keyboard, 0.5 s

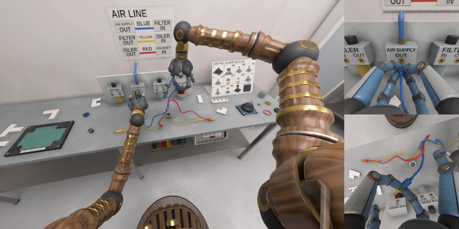R 46 399 599, 0 100 0, -66 0 75, 11, tips 0 -15 161, 116 0 177, 1 15 161, -126 0 173. L -249 531 694, -19 15 97, 68 -70 24, 11, tips 0 13 178, 16 0 179, 0 -17 178, -15 0 178. Base. Camera 671, 0 73 69, 100 0 0

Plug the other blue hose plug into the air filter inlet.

R> x11 thumb 1 1 -1 middle -1 -1 0 ring 1 0 1 L> a2 w10 x11
